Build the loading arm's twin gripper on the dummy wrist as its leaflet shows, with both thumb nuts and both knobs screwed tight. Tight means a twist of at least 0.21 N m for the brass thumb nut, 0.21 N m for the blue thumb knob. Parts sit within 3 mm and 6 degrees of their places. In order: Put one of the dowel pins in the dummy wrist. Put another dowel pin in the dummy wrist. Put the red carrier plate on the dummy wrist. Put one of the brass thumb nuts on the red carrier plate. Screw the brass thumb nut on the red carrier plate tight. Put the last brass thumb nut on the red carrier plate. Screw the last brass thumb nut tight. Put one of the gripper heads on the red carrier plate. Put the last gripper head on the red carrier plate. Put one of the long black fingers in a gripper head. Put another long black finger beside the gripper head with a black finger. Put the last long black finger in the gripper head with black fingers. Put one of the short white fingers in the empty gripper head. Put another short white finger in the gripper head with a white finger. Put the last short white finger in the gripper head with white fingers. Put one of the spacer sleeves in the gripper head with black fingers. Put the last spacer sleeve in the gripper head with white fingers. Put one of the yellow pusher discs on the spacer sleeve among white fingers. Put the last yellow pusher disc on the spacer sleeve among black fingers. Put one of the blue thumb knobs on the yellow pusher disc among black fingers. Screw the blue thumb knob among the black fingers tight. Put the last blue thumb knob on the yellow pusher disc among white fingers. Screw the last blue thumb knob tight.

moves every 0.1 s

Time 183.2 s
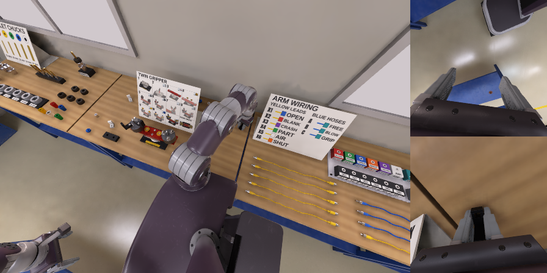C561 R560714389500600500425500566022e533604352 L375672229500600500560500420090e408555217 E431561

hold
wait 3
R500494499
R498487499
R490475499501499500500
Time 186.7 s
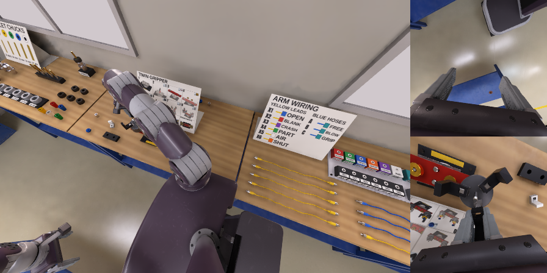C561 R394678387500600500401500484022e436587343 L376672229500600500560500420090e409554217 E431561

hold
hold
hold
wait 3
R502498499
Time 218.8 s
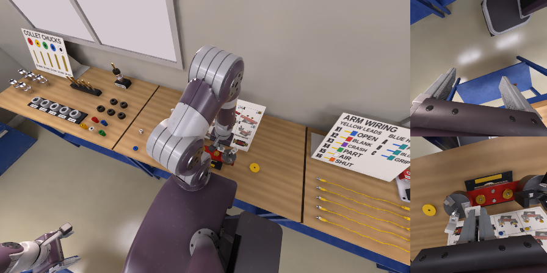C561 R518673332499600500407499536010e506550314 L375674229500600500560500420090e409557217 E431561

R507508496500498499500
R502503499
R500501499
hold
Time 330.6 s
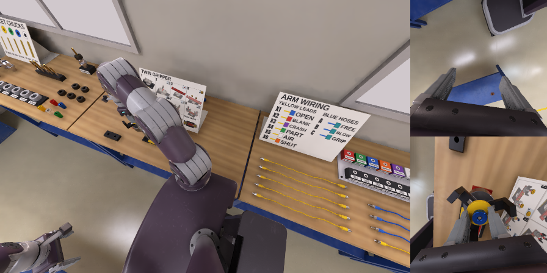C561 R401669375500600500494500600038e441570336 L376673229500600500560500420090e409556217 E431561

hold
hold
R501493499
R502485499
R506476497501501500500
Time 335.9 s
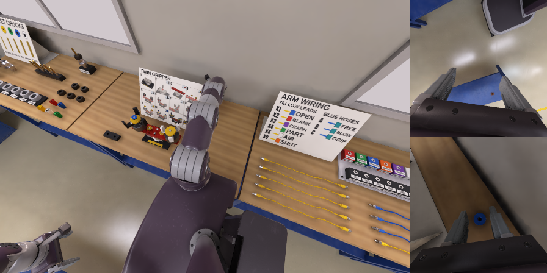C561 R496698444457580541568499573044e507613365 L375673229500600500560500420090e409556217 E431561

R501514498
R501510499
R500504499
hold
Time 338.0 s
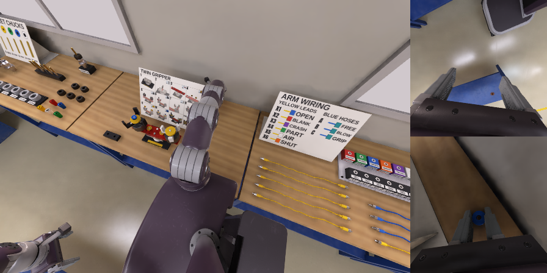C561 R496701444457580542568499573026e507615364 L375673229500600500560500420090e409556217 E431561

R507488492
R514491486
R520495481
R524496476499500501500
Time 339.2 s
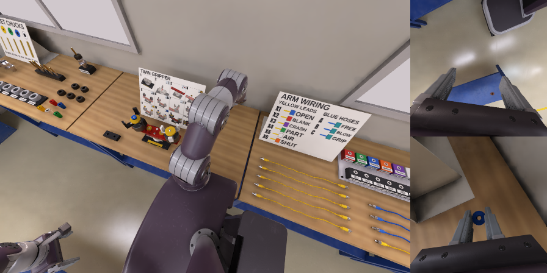C561 R516685406456583534557496582026e520584348 L375673229500600500560500420090e408556217 E431561

R467446438496476497500
R462447443496475498500
R458450447496475498500
R454462452496475500500
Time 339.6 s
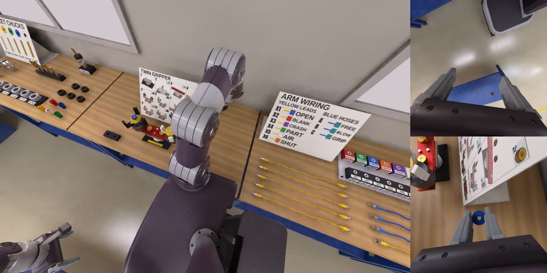C561 R501663383452586516526497596026e510560334 L375673229500600500560500420090e409556217 E431561

R450474455496475501500
R448487459497476503500
R445494463498476504500
R440497468498476505500
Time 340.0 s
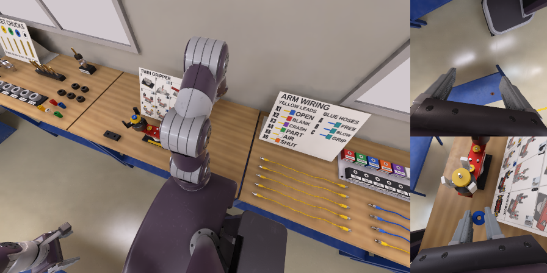C561 R479657365448586495491501600026e498552328 L375673229500600500560500420090e409556217 E431561

R438498473498477506500
R443502479499481506500
R453505485500485506500
R470508491500491504500
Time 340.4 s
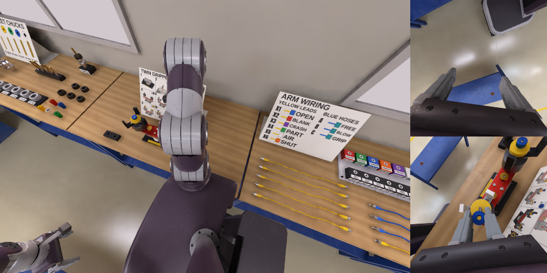C561 R455658356447582478463501593026e488553330 L375673229500600500560500420090e409556217 E431561

R485509496500495503500
R496505499
R500501499
hold
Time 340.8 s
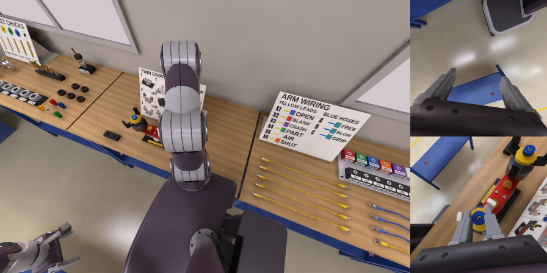C561 R451661355446580476459500591026e485556332 L375673229500600500560500420090e409556217 E431561

hold
hold
R501502498
R501504498
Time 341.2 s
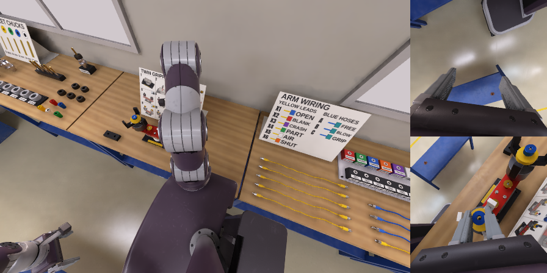C561 R451661355446580476459500591026e485556333 L375673229500600500560500420090e409556217 E431561

R501504499
R501503499
R501503499
R501503499
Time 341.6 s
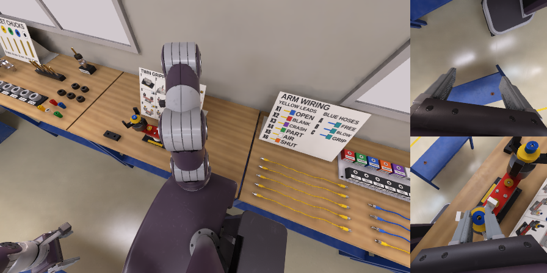C561 R451663355446580476459500591026e485557334 L375673229500600500560500420090e409556217 E431561

R501503499
R500503499
R500503499
R501502499
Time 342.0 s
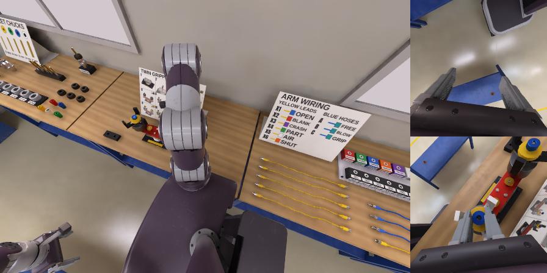C561 R451665355446580476459500591026e485558335 L375673229500600500560500420090e409556217 E431561

R501502499
R501502498
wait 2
R501499500
hold
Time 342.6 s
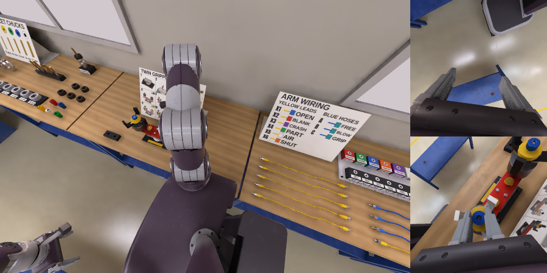C561 R451665355446580476459500591026e486558335 L375673229500600500560500420090e409556217 E431561

hold
hold
R501499499
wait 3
R501499499500500500514
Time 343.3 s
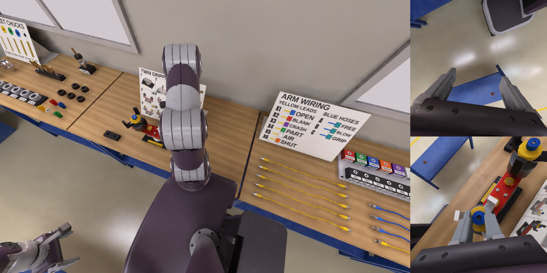C561 R451665355446580476459500591026e485558335 L375673229500600500560500420090e409556217 E431561

R501499499500500500512
hold
hold
R500500499501500499500
R501502499503500493500
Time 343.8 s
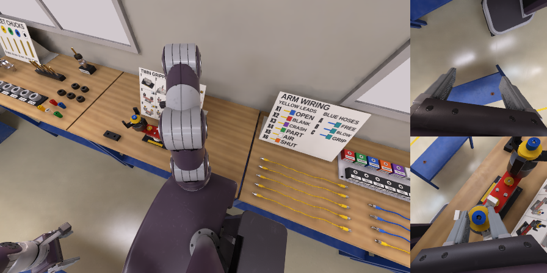C561 R451665355446581476459500591038e485558335 L375673229500600500560500420090e409556217 E431561

R502504498506500486500
R502504498508500481500
R502502499510500478500
R503501500511500476500
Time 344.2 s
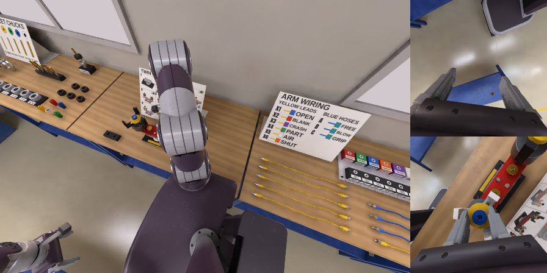C561 R452667355469594486459500591038e479553329 L375673229500600500560500420090e409556217 E431561

R503500501511497477500
R502499501511483482500
R501499501509468488500
R502499500506456493500
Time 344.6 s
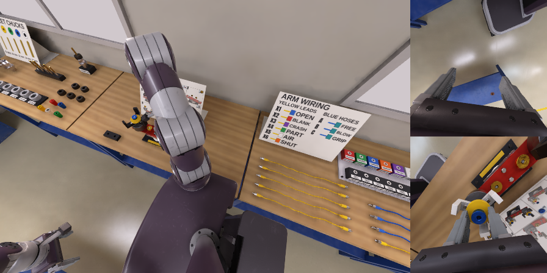C561 R453667356496600498438499579038e470549326 L375673229500600500560500420090e409556217 E431561

R502500499503449496500
R502500499501447498500
R501499499500447499500
R501499499500447500500
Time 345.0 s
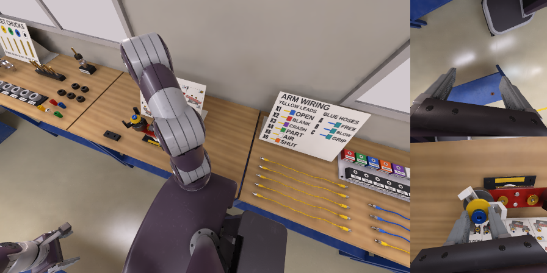C561 R453667356501600501401501512038e469549325 L375673229500600500560500420090e409556217 E431561

R501499499499447500500
R501499499499448500500
R501499499500447500500
R501499499500446500500
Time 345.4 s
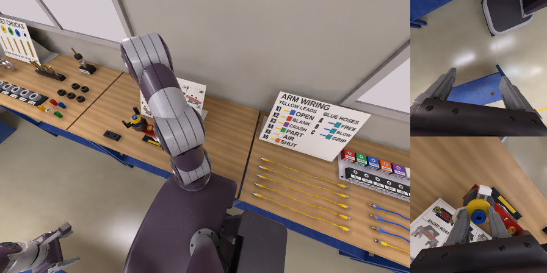C561 R453667356500600500422500438038e469549325 L375673229500600500560500420090e409556217 E431561

R501499499500446500500
R501500499500446500500
R501500499500447500500
R501499499500447500500
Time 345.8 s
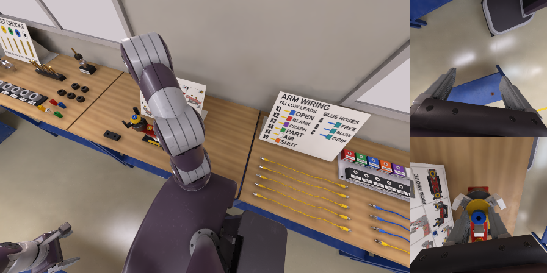C561 R453667356500600500491500400038e469549326 L375673229500600500560500420090e409556217 E431561

R501499499500446500500
R501499499500447500500
R501499499500447500500
R501499499500447500500
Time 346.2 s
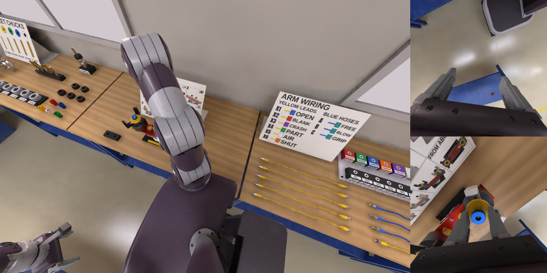C561 R453667356500600500565500424038e469549326 L375673229500600500560500420090e409556217 E431561

R501499499500448500500
R500499499501454500500
R500499499501463500462
R501499499500479500500
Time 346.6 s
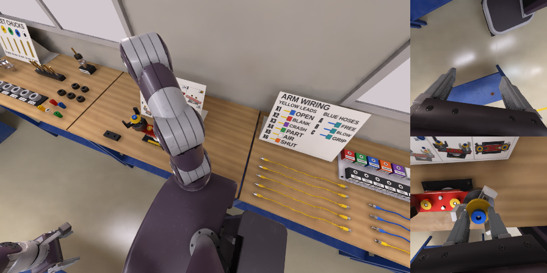C561 R453667355501600501598499482036e469549325 L375673229500600500560500420090e409556217 E431561

hold
hold
hold
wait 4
R502499499
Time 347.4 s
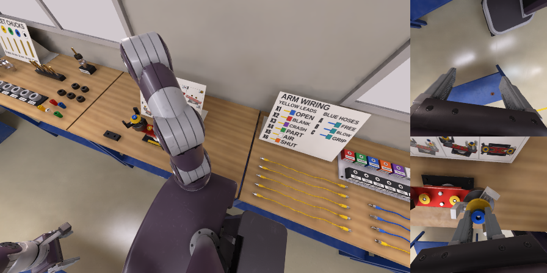C561 R453667356500600500599500488026e469549326 L375673229500600500560500420090e409556217 E431561

hold
hold
R502499499500517500500
R502500499500535500500
R501500499500547500500
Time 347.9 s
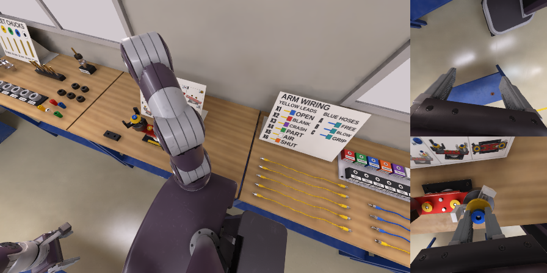C561 R453667355500600500593500464026e469549326 L375673229500600500560500420090e409556217 E431561

R501500499500554500500
R501500499500557500500
R501500499500558500500
R501500499500558500500
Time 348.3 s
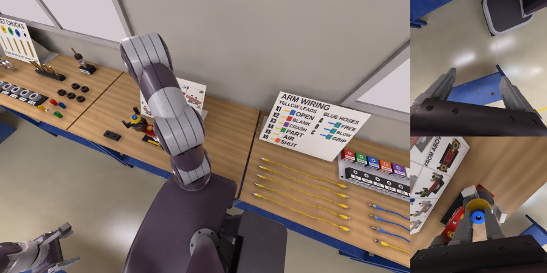C561 R453667356500600500536500407026e469549326 L375673229500600500560500420090e409556217 E431561

R501500499500558500500
R501500499500558500500
R502500499501558500500
R502500499501559500500
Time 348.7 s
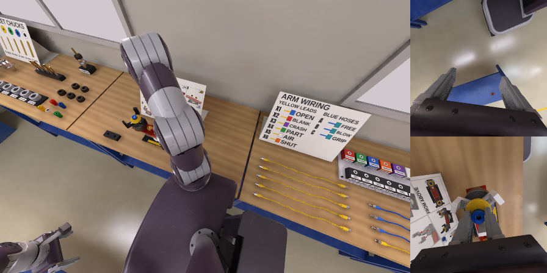C561 R453667356500600500452500412026e469549326 L375673229500600500560500420090e409556217 E431561

R501500499501557500500
R501500499500558500500
R501500499500558500500
R501500499501557500500
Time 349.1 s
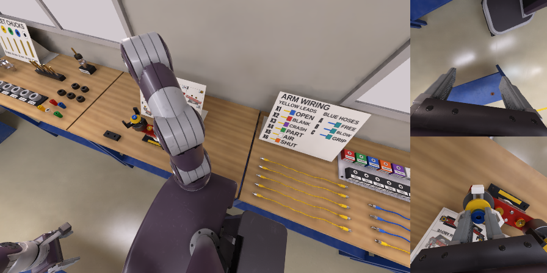C561 R453668356500600500402500480026e469549326 L375673229500600500560500420090e409556217 E431561

R501500499501557500500
R501500499500558500500
R501500499500558500500
R501500499501557500500
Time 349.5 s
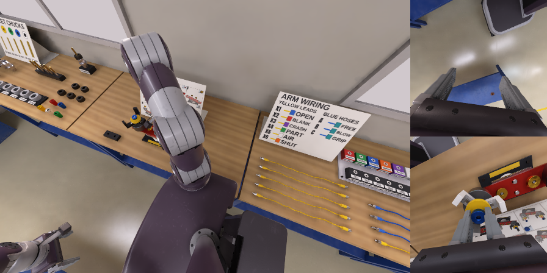C561 R453668356500600500421500561026e469549326 L375673229500600500560500420090e409556217 E431561

R501499499500558500500
R501499499500558500500
R501500499501558500500
R501500499501558500500
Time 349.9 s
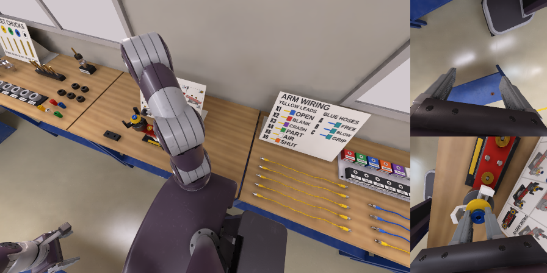C561 R453668356500600500496500600026e469549326 L375673229500600500560500420090e409556217 E431561

R501500499500556500500
R501500499500551500500
R501500499501542500500
R501499500501524500500
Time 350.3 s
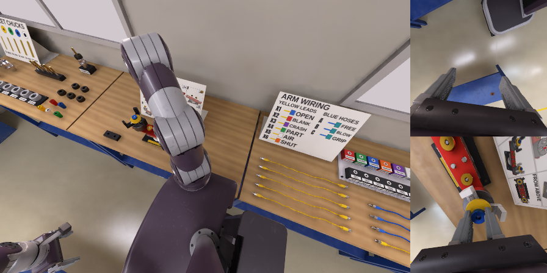C561 R453668356500600500565500576026e469549326 L375673229500600500560500420090e409556217 E431561

R501499500500508500500
hold
hold
R501499500501500500514
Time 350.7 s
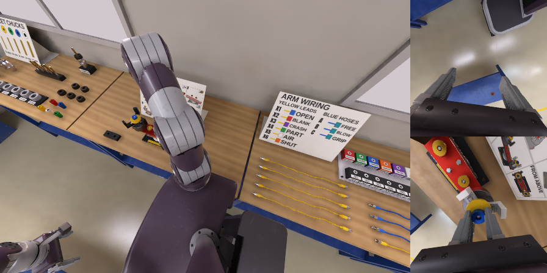C561 R453668356500600500570500571026e469549326 L375673229500600500560500420090e409556217 E431561

R501499500501500500511
R501500499
hold
R501499499500497500500
